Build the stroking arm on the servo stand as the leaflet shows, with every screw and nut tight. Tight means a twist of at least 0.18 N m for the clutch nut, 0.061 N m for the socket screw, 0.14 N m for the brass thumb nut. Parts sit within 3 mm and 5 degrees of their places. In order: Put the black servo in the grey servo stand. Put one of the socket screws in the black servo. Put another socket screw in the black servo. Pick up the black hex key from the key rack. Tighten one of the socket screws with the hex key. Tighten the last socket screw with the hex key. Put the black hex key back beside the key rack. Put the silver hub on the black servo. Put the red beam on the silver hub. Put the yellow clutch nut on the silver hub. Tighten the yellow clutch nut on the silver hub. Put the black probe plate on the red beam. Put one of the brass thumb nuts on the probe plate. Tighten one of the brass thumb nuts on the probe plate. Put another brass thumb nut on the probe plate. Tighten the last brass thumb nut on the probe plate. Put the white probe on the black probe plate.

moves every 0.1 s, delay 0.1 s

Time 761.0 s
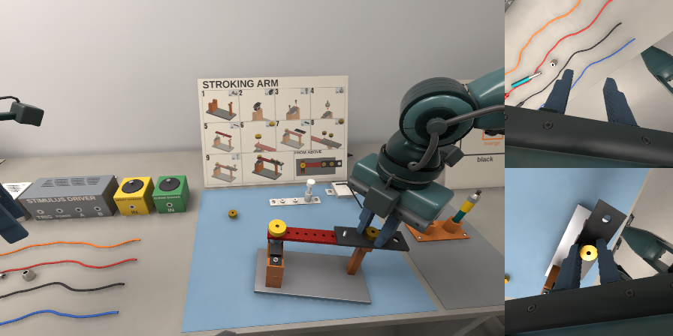C537 R550583311500600501558501419021e608496274 L416571305500600500566500425040e369537251 E494537

R500500500500500500512
hold
hold
hold
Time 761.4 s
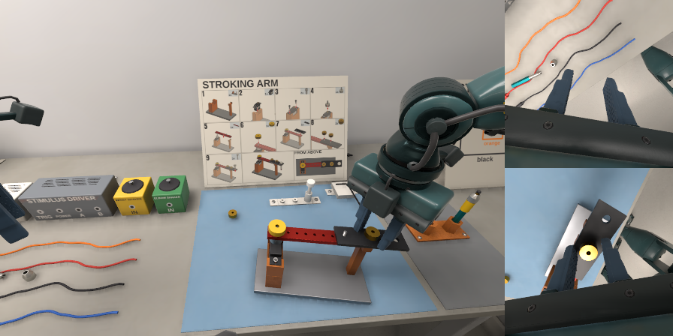C537 R550583311500600501558501419033e608496274 L416571305500600500566500425040e369537251 E494537

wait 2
R500490500500498500500
R500481500500495500500
R500477500499488500500
R500479500499483500500
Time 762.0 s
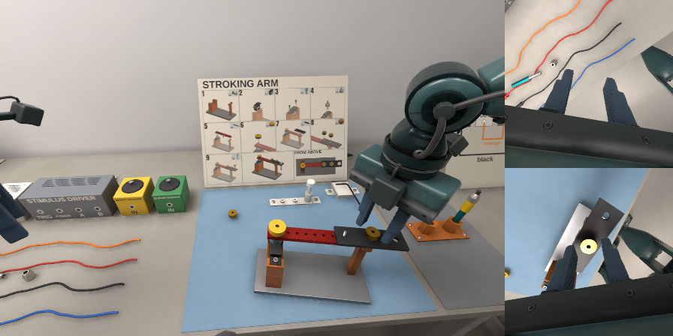C537 R550577311500600501565501424033e609496271 L416571305500600500566500425040e369537251 E494537

R500487500499488500500
hold
R500500500500499500500
hold
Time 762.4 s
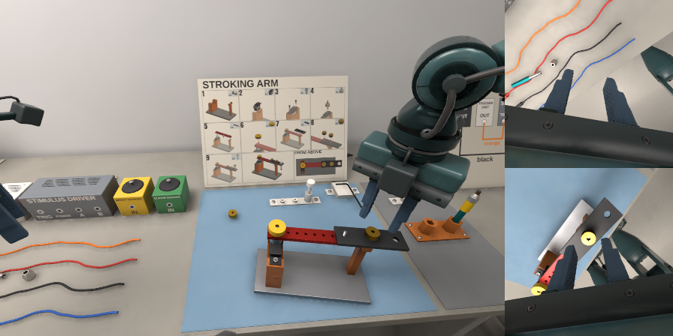C537 R550574311500600500573500432033e609496270 L416571305500600500566500425040e369537251 E494537

hold
B500497500
B501491500
B502484500
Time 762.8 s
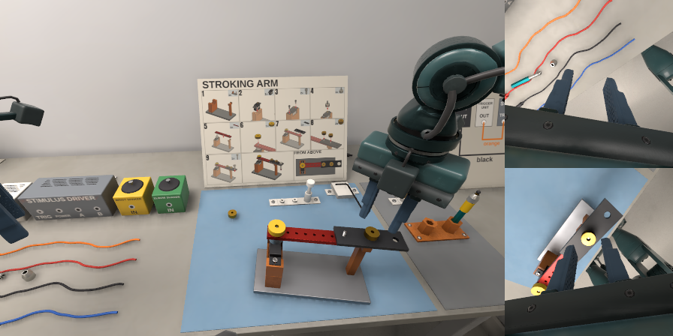C537 R550574311500600500573500432033e610496270 L416571305500600500566500425040e369537251 E494537

B502478500
B503474500
B503470500
B503466499
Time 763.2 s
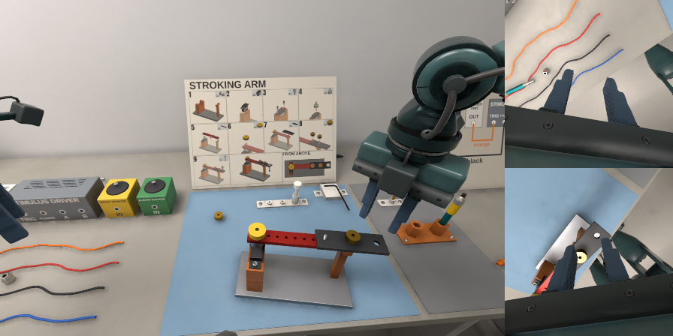C537 R550574311500600500573500432033e610496270 L416571305500600500566500425040e369537251 E494537

B503464499
B504465500
B504466500
B503468500
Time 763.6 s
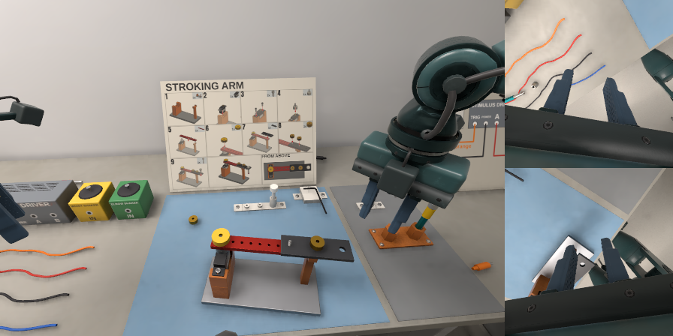C537 R550574311500600500573500432033e608496270 L416571305500600500566500425040e367537250 E494537

B503471500
B503476500
B502482500
B501488500
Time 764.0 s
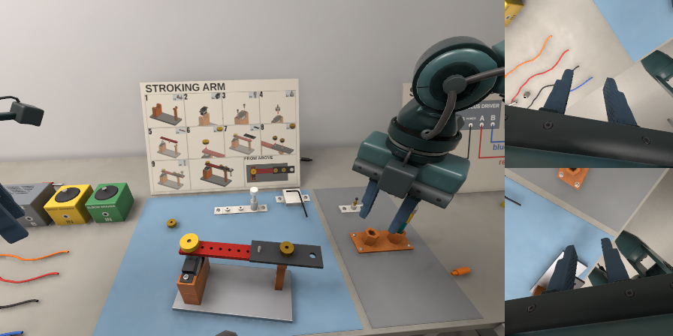C537 R550574311500600500573500432033e609496270 L416571305500600500566500425040e369537250 E494537

B500494500
hold
hold
hold
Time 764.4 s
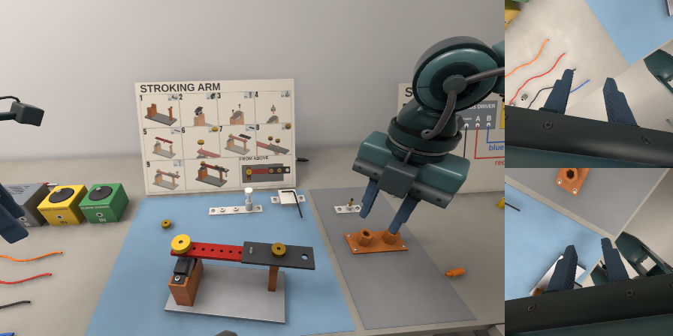C537 R550574311500600500573500432033e610496270 L416571305500600500566500425040e369537251 E494537

hold
R519497508500488500500 L514506515500499500500
R537494516500476500500 L527513529500497500500
R547495521500471501500 L535518537
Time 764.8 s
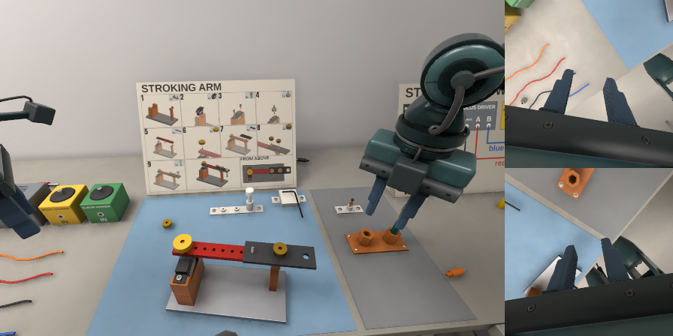C537 R558572314500600500583500445033e615501268 L422574311500600500568500427040e372536258 E494537

R544496519500473500500 L535520538500497500500
R527497511500482500500 L534523537500497500500
R510499504 L534525537500497500500
R501500501500499499500 L532528536501497500500e527504536
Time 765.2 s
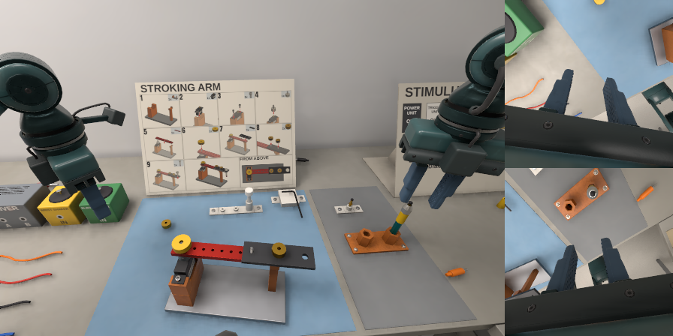C537 R570571319499600500595501469033e622509264 L436583327500600499571500429040e382537277 E494537

R500500500 L530532534501496499500
L526538529501497499500
L522543524501497500500
L514543516501497500500
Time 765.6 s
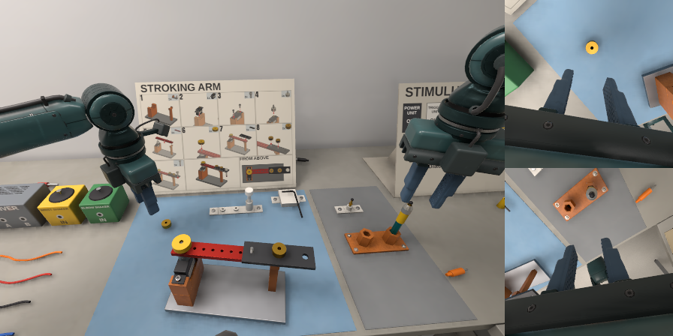C537 R570571319500600500595500469033e621508264 L447598339500600500574500433040e393542289 E494537

L507539508
L502524502
L500508500500499500500
hold
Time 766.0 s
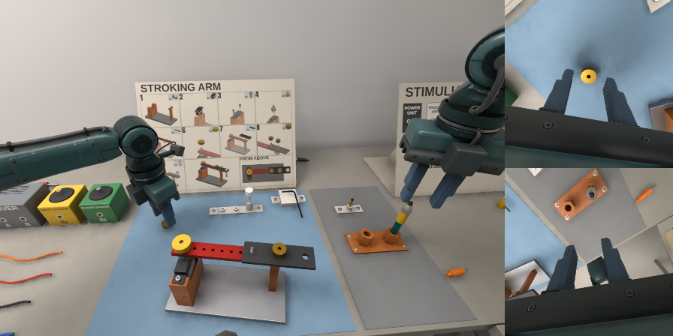C537 R570571319500600500595500469033e621508264 L449609341500600500575500434040e395548290 E494537

hold
L500511500
L500520499e501506500
Re501503501 L500517499e500504500
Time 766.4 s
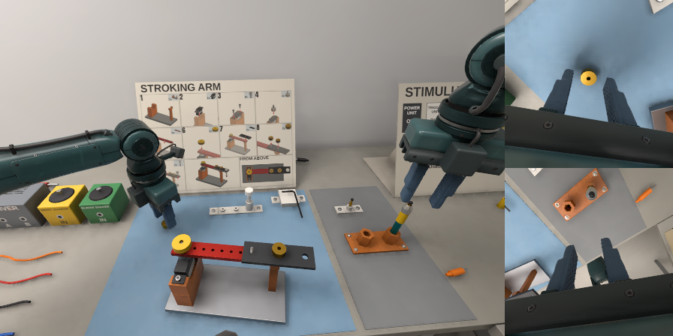C537 R570572319500600500595500469033e621508265 L449614341500600499576500434040e395550291 E494537

hold
hold
hold
hold
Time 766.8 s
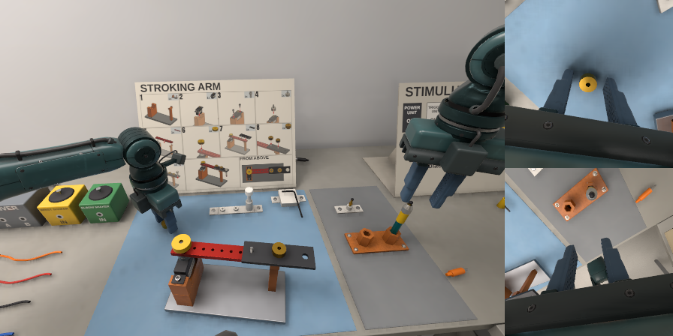C537 R570571319500600500595500469033e622509265 L449615341500600500576500434040e395549291 E494537

hold
L499501500
L499501499
hold
hold
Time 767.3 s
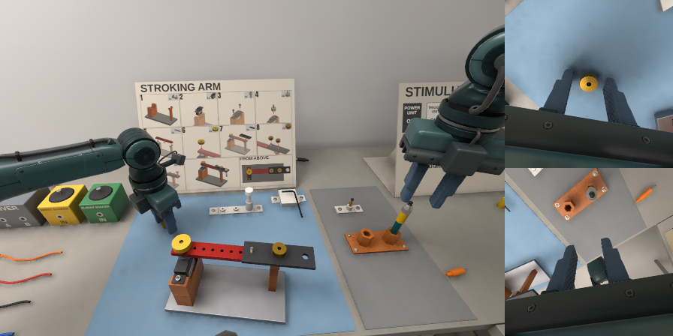C537 R570571319500600500595500469033e621509265 L449615341500600500576500434040e395549290 E494537

hold
L500500500500500500460
hold
hold
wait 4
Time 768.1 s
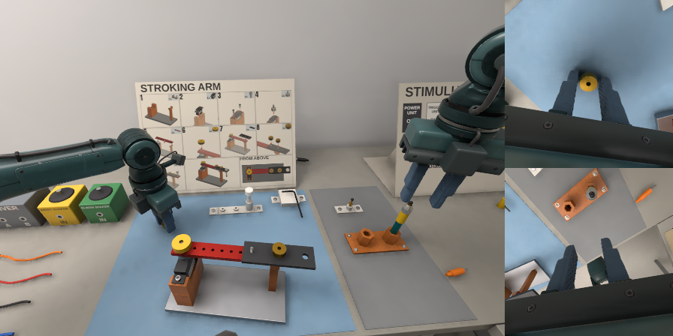C537 R570571319500600500595500469033e621509265 L449615341500600500576500434022e395549290 E494537

hold
hold
hold
L501481500500492500500
L502462499500482500500
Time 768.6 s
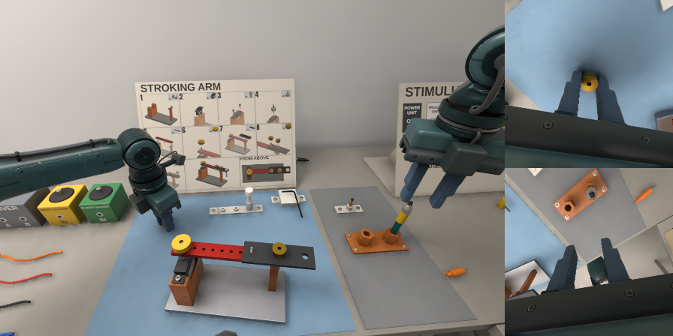C537 R570571319500600500595500469033e622509264 L449612340500600500578500438021e395548290 E494537

L505451496500475500500
L509451493500471500500e502476501
L514453490500469500500e503475501
L519456486499469499500
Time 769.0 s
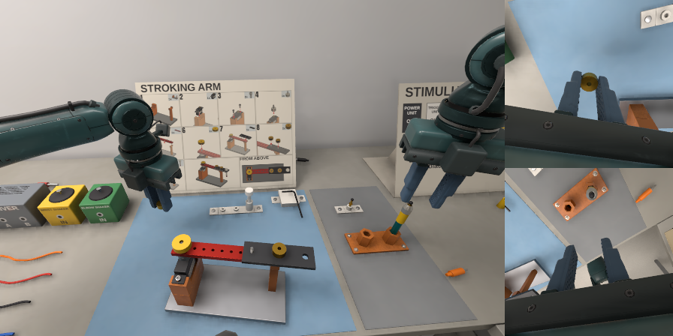C537 R570571319500600500595500469033e622509265 L452594339500600501595500468021e395542290 E494537

L525460482499468499500
L530465478499468500500
L534472475499468500500
L537478473499469499500e518479507
